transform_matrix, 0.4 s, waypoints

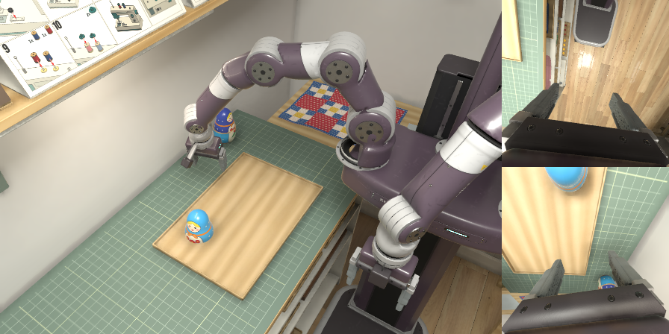R 133 -623 170, -25 -8 -96, 30 -95 0, 83. L 349 -29 298, 0 0 -100, 0 100 0, 94. Base. Camera 862 0 1071, -60 -39 -69, -55 84 0
right matrix: 0.920 0.299 -0.252 0.133 0.288 -0.954 -0.080 -0.623 -0.265 0.001 -0.964 0.170; gripper: 0.083
left matrix: -1.000 0.000 -0.001 0.349 0.000 1.000 0.002 -0.029 0.001 0.002 -1.000 0.298; gripper: 0.094
base: 0.000 0.000 0.000

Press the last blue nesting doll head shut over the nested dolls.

right matrix: 0.949 -0.185 -0.254 0.232 -0.178 -0.983 0.050 -0.589 -0.258 -0.003 -0.966 0.155
left matrix: -1.000 0.000 -0.002 0.349 0.000 1.000 0.002 -0.029 0.002 0.002 -1.000 0.298
